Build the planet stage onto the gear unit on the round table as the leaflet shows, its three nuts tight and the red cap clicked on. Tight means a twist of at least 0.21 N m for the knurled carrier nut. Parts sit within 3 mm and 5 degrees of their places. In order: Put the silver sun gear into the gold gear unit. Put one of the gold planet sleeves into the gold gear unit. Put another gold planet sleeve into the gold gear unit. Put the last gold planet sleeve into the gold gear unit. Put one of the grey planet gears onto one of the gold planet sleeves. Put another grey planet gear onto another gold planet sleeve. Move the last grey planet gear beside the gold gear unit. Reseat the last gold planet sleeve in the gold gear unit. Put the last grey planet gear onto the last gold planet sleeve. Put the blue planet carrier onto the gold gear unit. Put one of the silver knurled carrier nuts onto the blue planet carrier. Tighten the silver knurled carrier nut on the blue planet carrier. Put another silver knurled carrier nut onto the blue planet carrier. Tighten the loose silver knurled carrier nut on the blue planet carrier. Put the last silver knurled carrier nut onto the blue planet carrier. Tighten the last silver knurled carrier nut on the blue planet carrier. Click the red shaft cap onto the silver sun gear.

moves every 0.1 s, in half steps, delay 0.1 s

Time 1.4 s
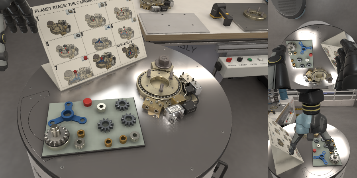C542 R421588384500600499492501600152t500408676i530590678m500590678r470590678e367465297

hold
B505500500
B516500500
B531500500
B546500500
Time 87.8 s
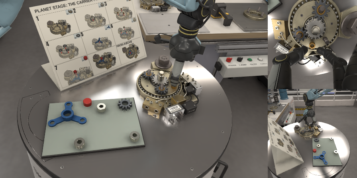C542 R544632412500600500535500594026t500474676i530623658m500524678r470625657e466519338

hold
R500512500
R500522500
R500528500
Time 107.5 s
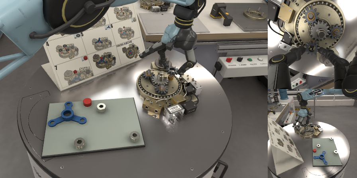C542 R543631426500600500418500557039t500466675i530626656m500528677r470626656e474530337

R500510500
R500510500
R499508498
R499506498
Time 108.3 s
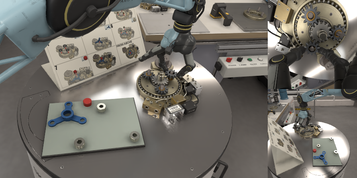C542 R543635425500600500418500557039t500466675i530626656m500528677r470626656e475532338

R499502498
R500504500
R500508500
R500508500
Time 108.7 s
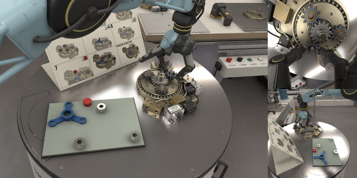C542 R543636425500600500418500557039t500466675i530626656m500528677r470626656e475532338

R499508498
R499508498
R500508500
R500508500
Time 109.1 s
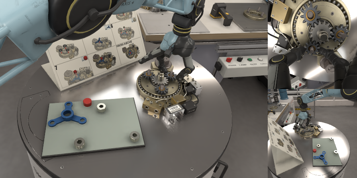C542 R543638425500600500418500557039t500466675i530626656m500528677r470626656e475533338

R500508500
R500508500
R500500500
hold
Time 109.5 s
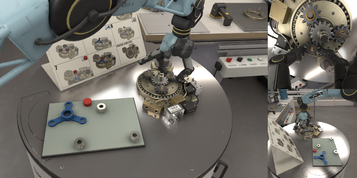C542 R543639425500600500418500557038t500466675i530626656m500528677r470626656e475534338

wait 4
Rt500510498m500486496
Rt500504499m500494498
Rt500499500m500500501
Rm500501500
Rt500499500
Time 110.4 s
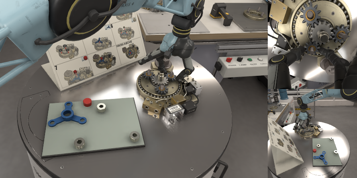C542 R543639425500600500418500557041t500465675i530626656m500530678r470626656e475533338

Rt500499500m500501500
Rt500497500m500502500
Rt500495500m500504500
Rt500494500m500504500
Rm500504500
Rt500495500
R502500499
R502498499
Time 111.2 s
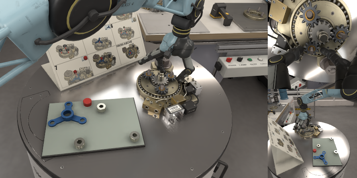C542 R543639426500600500418500557050t500462675i530626656m500535678r470626656e475533338

R502494499
R503490498t500496501m500499500
R502472499
R499450498
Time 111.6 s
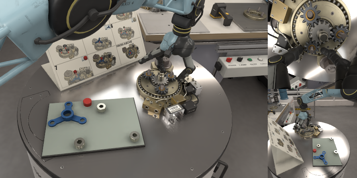C542 R543638426500600500418500557052t500459675i530626656m500535678r470626656e475533338

R483426490500496500500t500501500i500499500m500501500r500499500
R462414475500490500500t500503500i500499501m500502500r500499501
R436428461500484500500
R416452450500480500500
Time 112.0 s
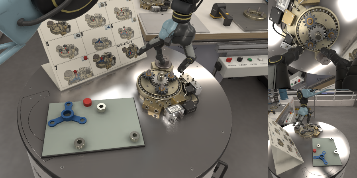C542 R538623423500600501415500553053t500459676i530625656m500535678r470626656e472523334

R402474443498476501500
R395480438498474501500
R392486435498474501500
R390490434498474501500
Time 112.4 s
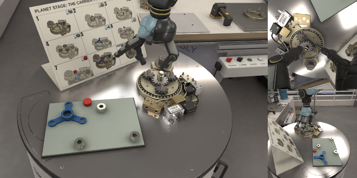C542 R518617411501600501408501538052t500461676i530625657m500536678r470625657e463502322

R392496435498472504500
R392498435498472504500
R392502435498474501500
R390506434498474501500
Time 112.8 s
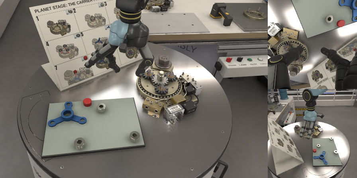C542 R496617398501600500402501520052t500461676i530625657m500536678r470625657e453487311

R389508435499472503500
R392512435499474503500
R393518437498474501500
R393524437498474501500
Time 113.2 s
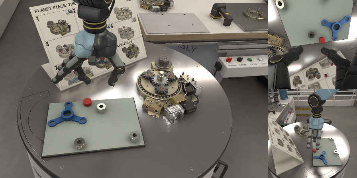C542 R474619385501600501400501501052t500461676i530625657m500536678r470625657e441477301

R399536440498474504500
R407552444498478504500
R433562461498484501500
R466564482
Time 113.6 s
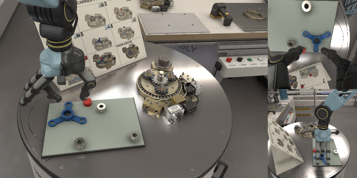C542 R454627373500600500401500484052t500461676i530625657m500536678r470625657e434472297

R492548496
R503524501499500503500
hold
R499498498
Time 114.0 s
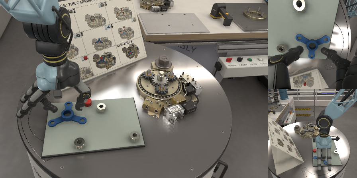C542 R452635372500600500402500482052t500461676i530625657m500536678r470625657e437475301

hold
R500508500t500501500m500498500
R498518501t500505499i500496503m500493499r500498502
R499526503t500501500i500499500m500498500r500499500
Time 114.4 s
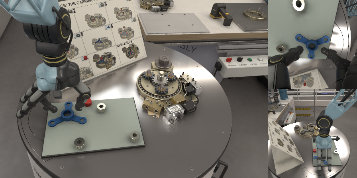C542 R452636372500600500402500482051t500461676i530625657m500535678r470625657e437475302

R499526503i500501499m500502500
R500522500r500502498e502506518
R499516498m500502501r500503497
Rr500503497
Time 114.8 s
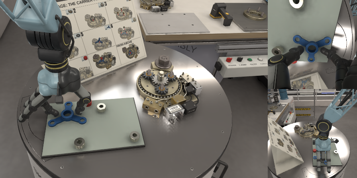C542 R452641372500600500402500482050t500462675i530625656m500535678r470621660e439477305

Rr500505496
hold
R500500500r500505496
hold
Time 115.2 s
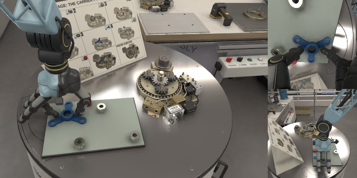C542 R452641372500600500402500482050t500462676i530625656m500535678r470623659e439477306

hold
Rt500501501m500497500
Rt500505501m500494500
Rt500508500
Rt500506500m500494500
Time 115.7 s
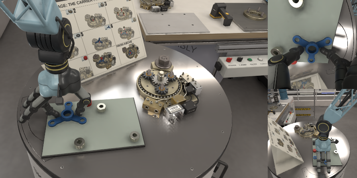C542 R452642372500600500402500482046t500463676i530625656m500533678r470625657e439477306

Rt500506500m500494500
Rt500505499i500499501m500492498r500499501
Rt500511496i500493506m500483494r500495504
Rt500513496m500482494r500493506
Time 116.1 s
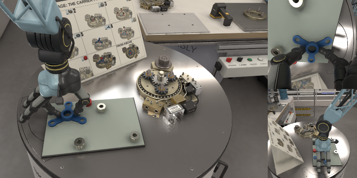C542 R452642372500600500402500482036t500469676i530625657m500528678r470625657e439477306

R499494498t500509497i500492506m500487496r500493506
R500470500t500510497i500492506m500486496r500492506
R508446504502504499500i500492506m500487496r500492506
R538428520502516499500i500492505m500485496r500492506
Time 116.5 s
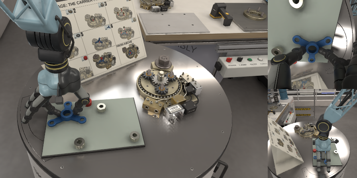C542 R452640372500600500402500483033t500470676i530616664m500527678r470617664e438477305

R569428538500530500500i500492505r500492505
R596442556498542501500t500512497i500492505m500483495r500492505
R606458561500546500500t500513496i500492505m500480493r500495503
R610470563500548500500t500515496i500492505m500478492r500495503
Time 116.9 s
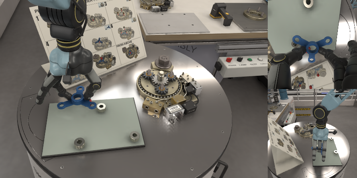C542 R464626379500600500400500501033t500470675i530606670m500527678r470606671e437475301

R612478562500550500500t500516495i500492504m500476491r500495502
R611484565502550499500t500517495m500474491r500497502
R611488565502548499500t500516495m500475491r500497501
R611490565502548499500t500515495i500498501m500476491r500496502
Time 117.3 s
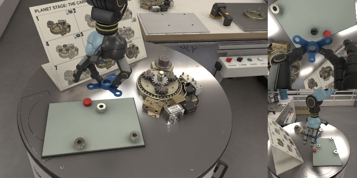C542 R486621392499600500406500535032t500471675i530597675m500526678r470601674e446482308

R613494564502550499500m500477492r500498501
R611498565501550497500t500514496m500478492r500497501
R611500565501548497500
R610504563501548497500
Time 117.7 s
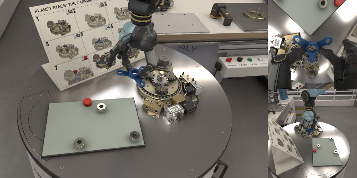C542 R509620405499600500424500565032t500471675i530595676m500527678r470598675e456494319

R602510559502544499500t500513496r500498500
R576522545502534499500m500479493
R548528528502520496500
R522522512502510496500
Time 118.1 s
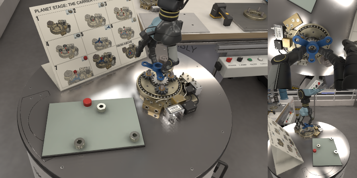C542 R529622417499600499447500585032t500471675i530595676m500526678r470594676e465511331

hold
hold
hold
hold
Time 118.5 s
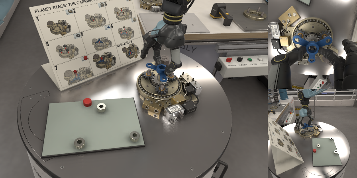C542 R532625419500600500451500587032t500471675i530595676m500526678r470594676e466514332

hold
R500500500
R502502499
R502506499
R502508499
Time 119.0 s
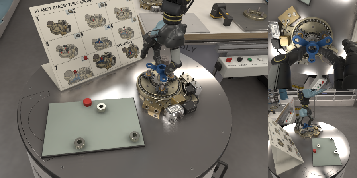C542 R532625419500600500451500587032t500471675i530595676m500526678r470594676e466514332

R500510500
R500510500
R499510498
R499508498
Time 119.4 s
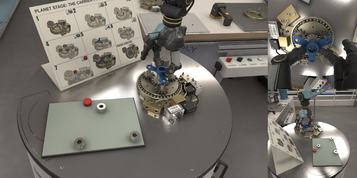C542 R532627419500600500451500587032t500471675i530595676m500526678r470594676e467515333

R500508500
R500510500
R500508500
R499506498
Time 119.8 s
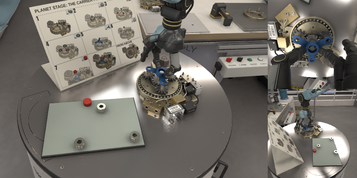C542 R532630419500600500451500587032t500471675i530595676m500526678r470594676e467515333

R500504500
R502504499
R500506500
R499508498
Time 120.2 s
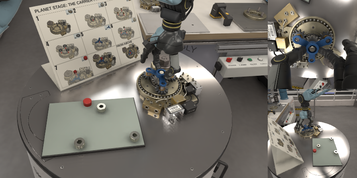C542 R532631419500600500451500587032t500471675i530595676m500526678r470594676e467516333

R500512500
R500510500
R500508500
R500508500
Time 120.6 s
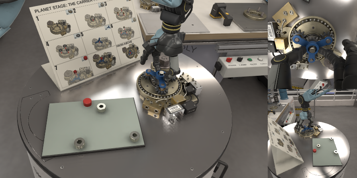C542 R532633419500600500451500587032t500471675i530595676m500526678r470594676e468517334

R500510500
R500510500
R500510500
R500508500
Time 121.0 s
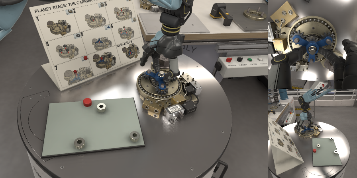C542 R532635419500600500451500587032t500471675i530595676m500526678r470594676e468517334

hold
R500500500
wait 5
R500498500t500508498m500487496
R500496500t500501500m500498500
R500494500t500499500m500501500
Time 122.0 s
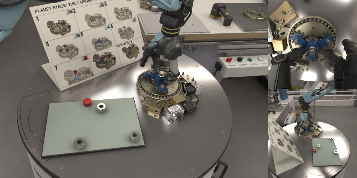C542 R532635419500600500451500587032t500471676i530595676m500526678r470594676e468518334

R499488498
R497468495500498500500t500499500
R488450486500496500500m500501500
R464454457500490500500t500496500i500507497m500504500r500507497
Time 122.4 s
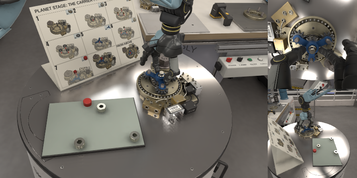C542 R532632419500600500451500587036t500469676i530595676m500528678r470594676e467516333

R437470427498484501500t500495500i500517491m500506500r500515492
R419486405498478501500i500517490r500522488
R414490401500476500500i500515490r500519488
R413496399498476501500i500512491r500515489
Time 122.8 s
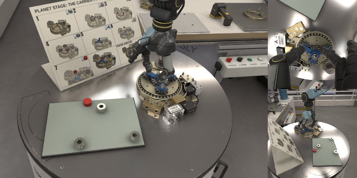C542 R521626406501600500442500581045t500465676i530609669m500533678r470608669e461501323

R410498399498476501500i500511491
R411500400498476501500i500508493r500506495
R411502400499476503500
R413504399499478503500
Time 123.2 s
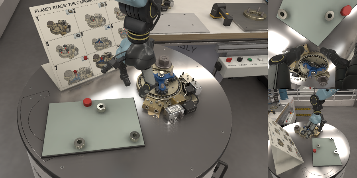C542 R503625386501600501429500570047t500464676i530622659m500534678r470623658e451485308

R413506399497476502500i500501499
R413508399497476502500
R411512400498476501500
R414518401498478501500
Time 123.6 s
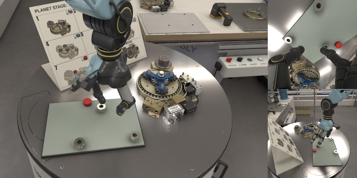C542 R485626366501600500418501557047t500464676i530624657m500534678r470625657e440475296

R418524406498478501500
R438534429499484503500
R459540453499490503500
R483530478
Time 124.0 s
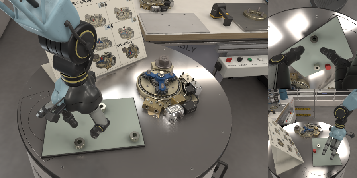C542 R469631347501600501410501545047t500464676i530624657m500534678r470625657e431469288

R493512493498498501500
hold
R500498500
hold
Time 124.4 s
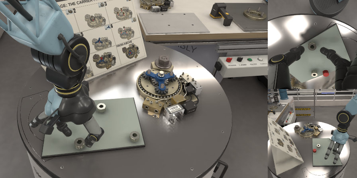C542 R467634344500600500409500543047t500464676i530624657m500534678r470625657e432469289

hold
R500500500
R501500502
hold
hold
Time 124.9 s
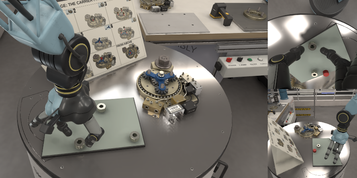C542 R467634345500600500410500543047t500464676i530624657m500534678r470625657e432469289

hold
R499512498t500504500m500497500
R497524499t500503499m500496499
R498528501t500512497i500496504m500483496r500496504
R500524500t500502500i500501500m500498500r500500499
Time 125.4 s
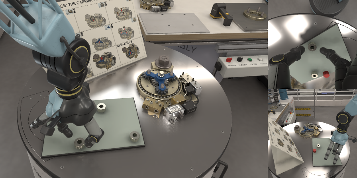C542 R467637345500600500410500543043t500466676i530624657m500532678r470625657e434470290

R500518500t500505499i500499501m500494499r500499501
R499514498t500497501i500501499m500506502r500502498
Ri500502498
hold
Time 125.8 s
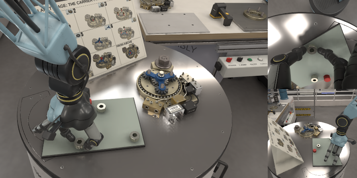C542 R467641345500600500410500543031t500471675i530621660m500525677r470624658e437472292

hold
hold
Rt500501500i500502498m500499500
Rt500504500m500495500
hold
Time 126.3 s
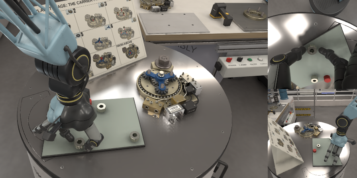C542 R467641345500600500410500543036t500469675i530623659m500529678r470624657e437472292

Rt500504500m500496500
Rt500504500m500495500
Rt500501500m500497499
Rt500510497i500500499m500484494r500496504
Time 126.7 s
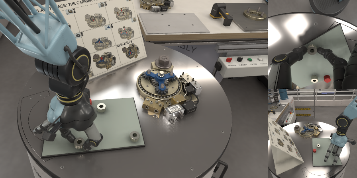C542 R467641345500600500410500543028t500473676i530622660m500524678r470624657e437472292

Rt500519493i500497503m500470487r500493506
R500496500t500525489i500494505m500464482r500493506
R501474502i500493505r500492506
R506452506500496500500t500525490i500492506m500465483r500492506
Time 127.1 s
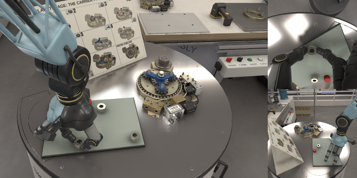C542 R467641345500600500410500543023t500475675i530617664m500521677r470618663e437472292

R528438524500484500500t500524491i500493505r500492506
R555438550500470500500i500493505r500492505
R577450571498462501500t500523491i500496503r500492505e534516504
R585466580498456501500i500498501m500465484r500493504e554530516
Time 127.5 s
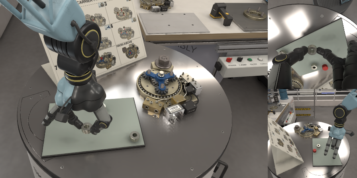C542 R474629352500600500404500529023t500475675i530608670m500521677r470608670e434470288

R587476583500454500500t500522491m500466484r500492504
R590484584500454500500i500501499m500467485
R592488583502454499500t500521492r500494503
R590490584502454499500m500468485r500494502
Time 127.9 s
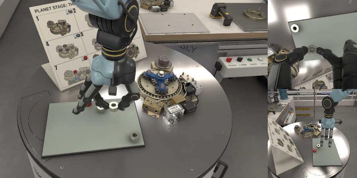C542 R492624369499600499400499497023t500475675i530603674m500521677r470600674e447478291

R589492582501454497500t500520492
R587496583501452497500
R588500585501452497500
R590502584502454499500
